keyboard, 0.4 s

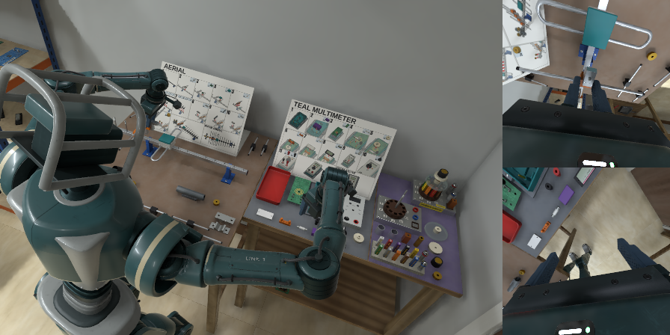R 297 873 639, 0 100 0, 59 0 -81, 110. L -298 888 1089, -25 97 9, -34 0 -94, 23. Base. Camera 1056, 8 71 70, 99 -11 0

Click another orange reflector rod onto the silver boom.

L> a1 r7 z15
